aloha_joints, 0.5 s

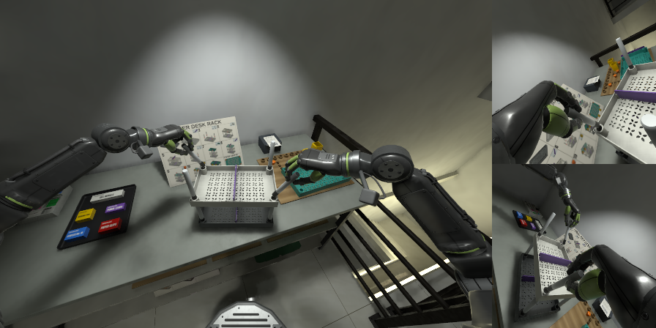R joints 32 52 -19 124 86 -61 -16, 433 -141 322, 22 35 -91, 45 79 41, 8, tips 16 36 123, 23 59 125, 5 59 124, -10 43 56, -22 41 51. L joints 66 60 -60 99 87 -39 -6, 575 211 321, 30 -28 -91, -72 56 -41, 9, tips 15 -34 124, 23 -56 125, 6 -59 125, -10 -43 56, -22 -42 51. Torso joints 474. Base. Head 0 43. Camera 106 0 688, 73 0 -68, 0 -100 0
[1.144, 1.054, -1.051, 1.733, 1.515, -0.677, -0.106, 0.09, 0.015, -0.034, 0.124, 0.023, -0.056, 0.125, 0.006, -0.059, 0.125, -0.010, -0.043, 0.056, -0.022, -0.042, 0.051, 0.553, 0.914, -0.337, 2.157, 1.492, -1.067, -0.273, 0.08, 0.016, 0.036, 0.123, 0.023, 0.059, 0.125, 0.005, 0.059, 0.124, -0.010, 0.043, 0.056, -0.022, 0.041, 0.051, 0.474, 0.000, 0.000, 0.000, 0.000, 0.749]

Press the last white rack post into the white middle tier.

[1.107, 1.066, -1.047, 1.732, 1.547, -0.646, -0.153, 0.00, 0.015, -0.041, 0.122, 0.023, -0.053, 0.124, 0.006, -0.055, 0.123, -0.011, -0.042, 0.056, -0.021, -0.041, 0.052, 0.495, 0.929, -0.323, 2.170, 1.485, -1.030, -0.308, 0.00, 0.017, 0.054, 0.117, 0.022, 0.051, 0.123, 0.005, 0.047, 0.119, -0.010, 0.042, 0.056, -0.021, 0.041, 0.051, 0.474, 0.000, 0.000, 0.000, 0.002, 0.749]
